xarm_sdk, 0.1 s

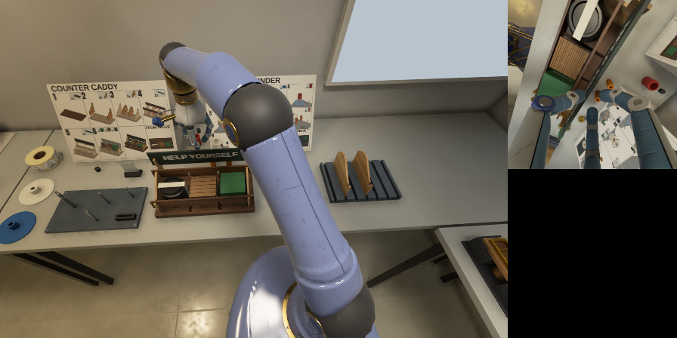R 526 295 219, -4 0 -100, 100 1 -4, 24, tips 0 -20 147, 18 10 146, -17 10 146. Base. Camera 14 147 743, 60 -3 -80, -5 -100 0
arm.set_servo_cartesian([526.1, 294.7, 219.4, -177.5, 0.0, 90.9])
arm.set_gripper_position(145)
arm.move_thumb(0.0, -20.4, 146.6)
arm.move_index(17.5, 10.2, 146.4)
arm.move_middle(-17.2, 10.0, 146.4)
base.move(0.0, 0.0, 0.0)

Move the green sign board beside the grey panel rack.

arm.set_servo_cartesian([525.7, 294.9, 215.7, -177.5, 0.0, 90.9])
arm.set_gripper_position(149)
arm.move_thumb(0.0, -20.5, 146.6)
arm.move_index(17.4, 10.4, 146.2)
arm.move_middle(-17.4, 10.3, 146.1)
base.move(0.2, -0.1, 0.0)
